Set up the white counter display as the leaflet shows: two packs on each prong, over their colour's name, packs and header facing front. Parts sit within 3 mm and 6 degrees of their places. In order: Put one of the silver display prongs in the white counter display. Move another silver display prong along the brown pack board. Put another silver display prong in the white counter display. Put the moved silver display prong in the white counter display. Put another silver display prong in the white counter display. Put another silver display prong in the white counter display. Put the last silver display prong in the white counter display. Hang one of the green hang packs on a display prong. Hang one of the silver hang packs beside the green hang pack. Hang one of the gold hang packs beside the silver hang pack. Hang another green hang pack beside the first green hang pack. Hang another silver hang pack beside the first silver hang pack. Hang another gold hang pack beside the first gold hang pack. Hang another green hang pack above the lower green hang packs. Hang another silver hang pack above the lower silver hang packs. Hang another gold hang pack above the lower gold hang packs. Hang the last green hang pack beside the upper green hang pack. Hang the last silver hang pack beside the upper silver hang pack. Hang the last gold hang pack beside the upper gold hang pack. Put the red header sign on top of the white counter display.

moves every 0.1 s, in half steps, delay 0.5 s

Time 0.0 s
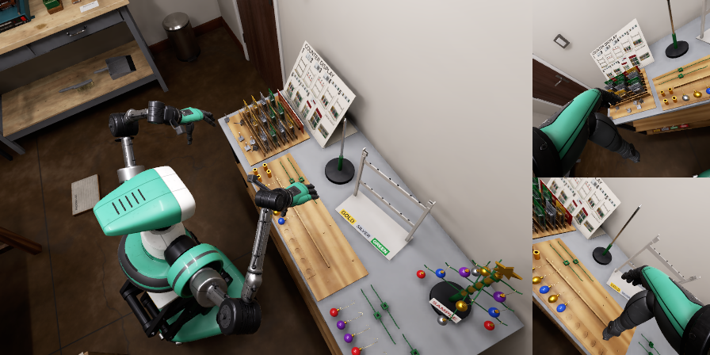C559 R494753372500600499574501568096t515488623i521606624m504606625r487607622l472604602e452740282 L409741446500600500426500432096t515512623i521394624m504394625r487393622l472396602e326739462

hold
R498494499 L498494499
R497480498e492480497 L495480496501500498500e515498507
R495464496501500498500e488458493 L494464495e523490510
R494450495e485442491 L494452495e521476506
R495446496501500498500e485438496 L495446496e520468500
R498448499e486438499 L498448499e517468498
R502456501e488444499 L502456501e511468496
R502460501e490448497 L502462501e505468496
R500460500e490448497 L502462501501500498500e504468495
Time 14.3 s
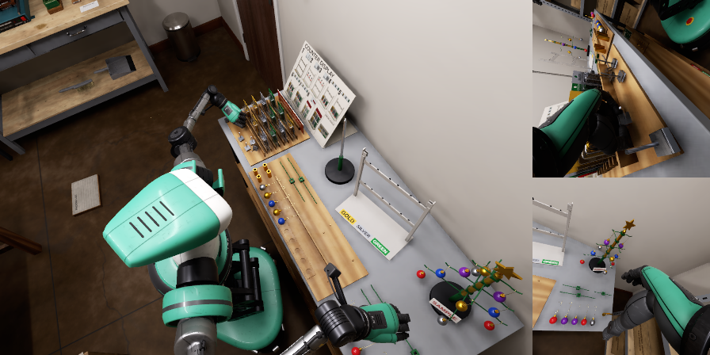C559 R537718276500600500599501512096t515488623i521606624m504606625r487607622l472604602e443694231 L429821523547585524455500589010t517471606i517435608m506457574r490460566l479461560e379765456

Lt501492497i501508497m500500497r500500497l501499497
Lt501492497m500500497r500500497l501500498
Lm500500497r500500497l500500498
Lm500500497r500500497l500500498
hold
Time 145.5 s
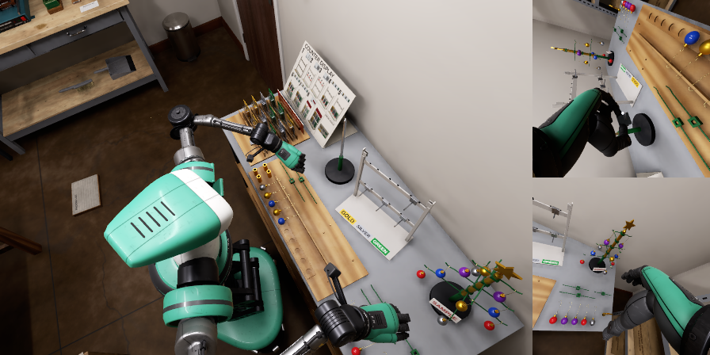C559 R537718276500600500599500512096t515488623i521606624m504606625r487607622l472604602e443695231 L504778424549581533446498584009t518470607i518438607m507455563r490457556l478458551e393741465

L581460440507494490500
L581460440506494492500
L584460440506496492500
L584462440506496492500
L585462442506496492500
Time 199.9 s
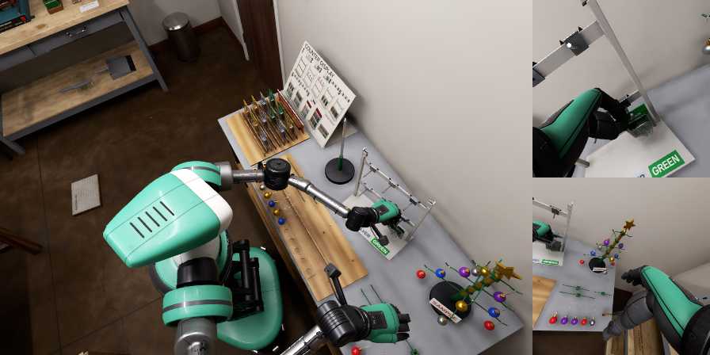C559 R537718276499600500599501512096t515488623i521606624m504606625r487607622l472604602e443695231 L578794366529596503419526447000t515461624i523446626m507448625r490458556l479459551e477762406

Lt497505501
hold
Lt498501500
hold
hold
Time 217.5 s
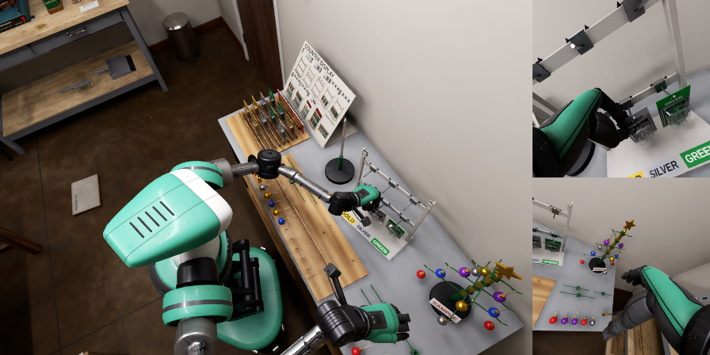C559 R537718276499600500599501512096t515488623i521606624m504606625r487607622l472604602e443694231 L566792383531595503425527439006t514471624i524451625m506449625r490457556l479458550e469770423

L428496540500502503500
L420506558500504503500e441508574
L420508570e428502581
L421510574500504503500e420496581
L424508577
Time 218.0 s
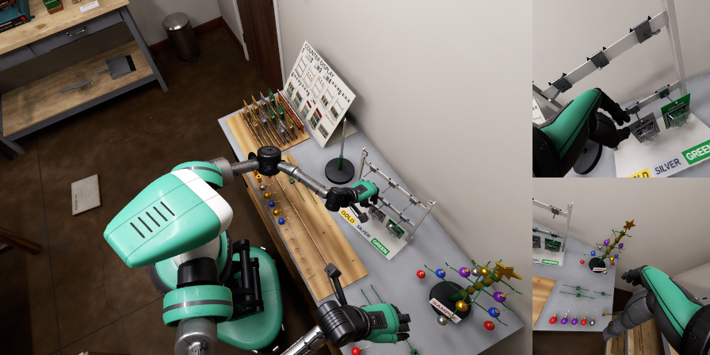C559 R537718276499600500599501512096t515488623i521606624m504606625r487607622l472604602e443695231 L560783383531595503424526440006t514471624i524451625m506449625r490457556l479458550e467767429

L425506578501504504500
L427504580501506504500
L427502583498506504500
L428500584498504504500
L428500581500504503500
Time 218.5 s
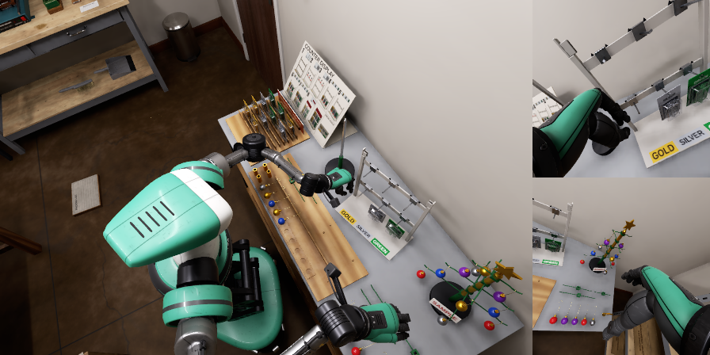C559 R537718276499600500599501512096t515488623i521606624m504606625r487607622l472604602e443695231 L539784401530595502422525442006t514471624i524451625m506449625r490457556l479458550e447768450

L429500580500504503500
L429500580498504504500
L429498580498504504500e383370483
L428498581500504503500e392382464
L428498581500504503500
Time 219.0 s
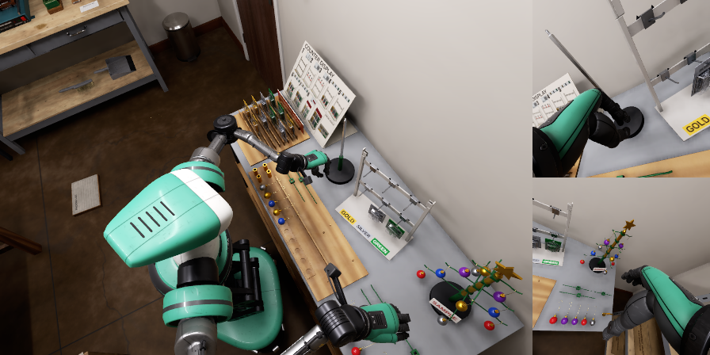C559 R537718276499600500599501512096t515488623i521606624m504606625r487607622l472604602e443695231 L519785423528596501419524446006t514471624i524451625m506449625r490457556l479458550e417752466

L428500581500504503500
L430498580499504501500
L428500578499504501500
L428500578500504503500
L428500578500506503500
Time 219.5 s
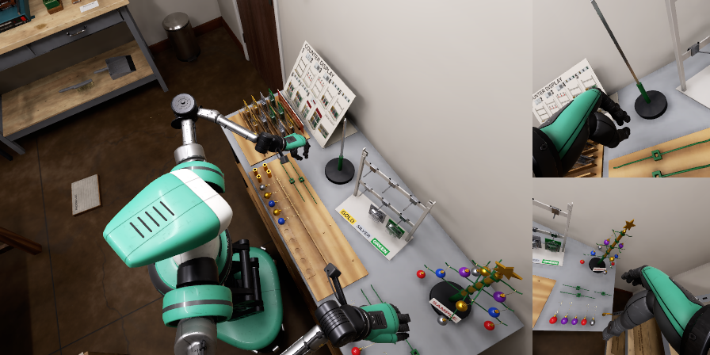C559 R537718276499600500599501512096t515488623i521606624m504606625r487607622l472604602e443694231 L500785445525597500417522449006t514471624i524451625m506449625r490457556l479458550e387719460

L428500578
L428500578500504503500
L428500578500504503500e565434464
L430500577499504501500e534476487
L428504576499504501500e520496503
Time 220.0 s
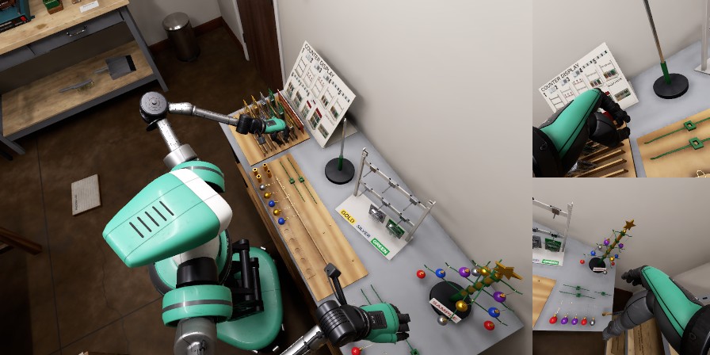C559 R537718276500600500599501512096t515488623i521606624m504606625r487607622l472604602e443694231 L478785469523597498414520453006t514471624i524451625m506449625r490457556l479458550e375699444

L430506571
L437508564500502503500
L450512552
L463516537500502500500
L478518523500502500500
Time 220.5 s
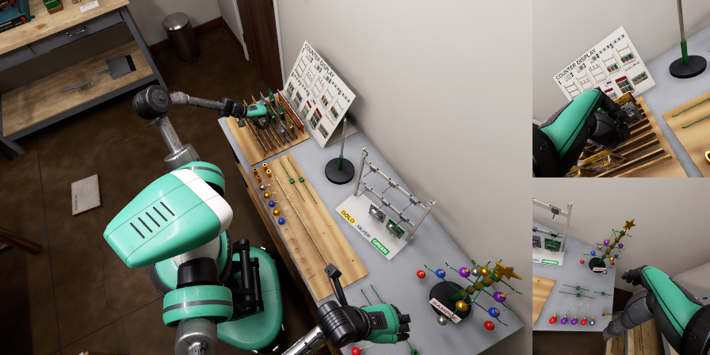C559 R537718276499600500599501512096t515488623i521606624m504606625r487607622l472604602e443695231 L460786488522598497412518456006t514471624i524451625m506449625r490457556l479458550e386686437

L490516512
hold
L500502500
hold
hold
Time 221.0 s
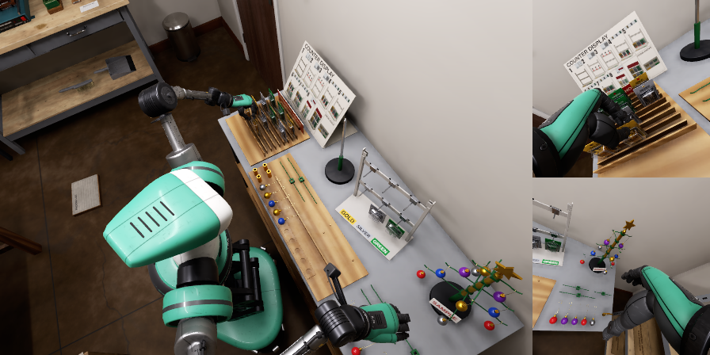C559 R537718276499600500599501512096t515488623i521606624m504606625r487607622l472604602e443695231 L446789503521598496411517458006t514471624i524451625m506449625r490457556l479458550e388690442

hold
L507502499t501495500i500492500m500492500r500502507l500502506
L516506496t501498500i500488500m500488500
L520514495i500487501m500490500
L521518496i500492500
